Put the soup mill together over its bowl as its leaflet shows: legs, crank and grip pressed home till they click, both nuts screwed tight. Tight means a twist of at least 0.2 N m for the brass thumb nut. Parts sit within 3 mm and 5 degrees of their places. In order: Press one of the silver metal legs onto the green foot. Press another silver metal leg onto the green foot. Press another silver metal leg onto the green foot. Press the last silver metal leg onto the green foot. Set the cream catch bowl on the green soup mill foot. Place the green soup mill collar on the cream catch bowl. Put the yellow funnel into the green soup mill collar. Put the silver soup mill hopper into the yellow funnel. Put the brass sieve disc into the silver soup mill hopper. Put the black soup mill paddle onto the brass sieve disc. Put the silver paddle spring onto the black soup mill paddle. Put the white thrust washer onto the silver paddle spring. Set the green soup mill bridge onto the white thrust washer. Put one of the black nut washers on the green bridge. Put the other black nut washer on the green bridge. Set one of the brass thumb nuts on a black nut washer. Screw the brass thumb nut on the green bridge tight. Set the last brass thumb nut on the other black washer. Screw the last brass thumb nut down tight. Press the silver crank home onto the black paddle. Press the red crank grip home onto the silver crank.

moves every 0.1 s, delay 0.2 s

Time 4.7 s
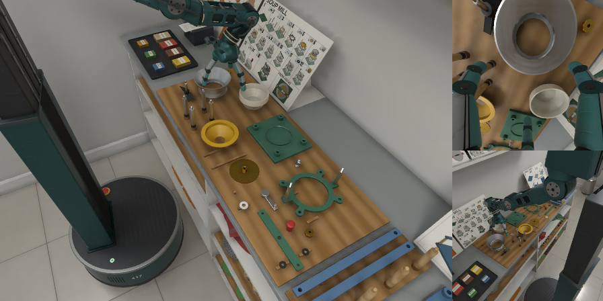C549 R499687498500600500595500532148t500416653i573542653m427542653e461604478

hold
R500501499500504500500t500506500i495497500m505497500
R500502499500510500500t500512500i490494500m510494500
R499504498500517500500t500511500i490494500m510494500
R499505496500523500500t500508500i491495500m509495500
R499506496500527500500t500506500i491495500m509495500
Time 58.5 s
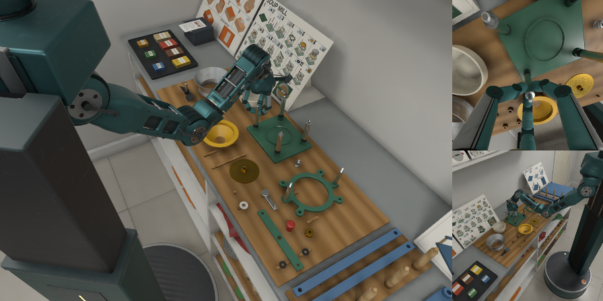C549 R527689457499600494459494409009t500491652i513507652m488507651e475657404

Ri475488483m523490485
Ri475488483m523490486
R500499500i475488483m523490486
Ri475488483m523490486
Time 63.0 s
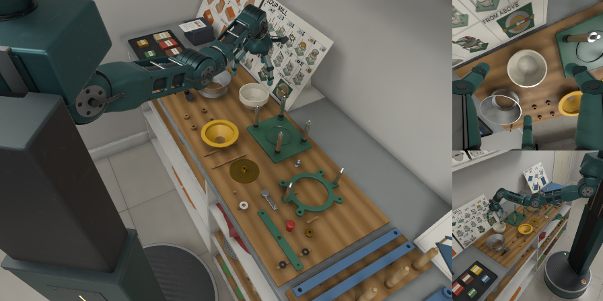C549 R527676495500600500460500408142t500420653i568539652m432539652e479628428

R500503500t500501500
R500509500e500509500
R500518500e500518500
R500524500e500524500
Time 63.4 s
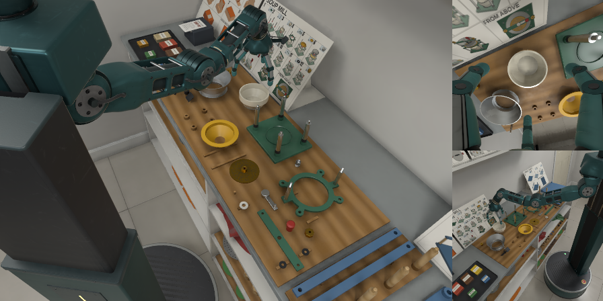C549 R527679495500600500460500408141t500421653i568539652m432539652e479629427

R500525500e500524500
R500524500e500523500
R500519500e500522500
R500510500e500515500
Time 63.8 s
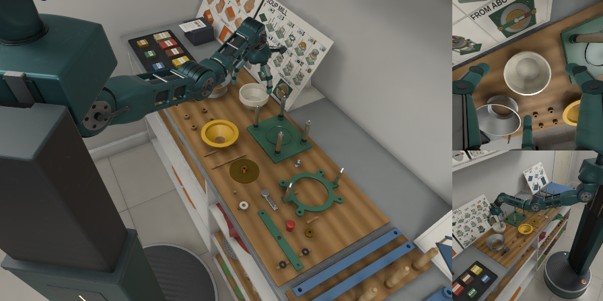C549 R527689495500600500460500408141t500421653i568539652m432539652e479639427

hold
hold
hold
hold
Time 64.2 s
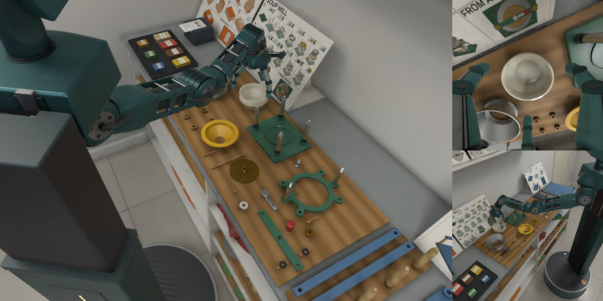C549 R527691495501600500460500408141t500421653i568539652m432539652e479643428

R500502500
R500509500
R500515500
R499520500
R500520500
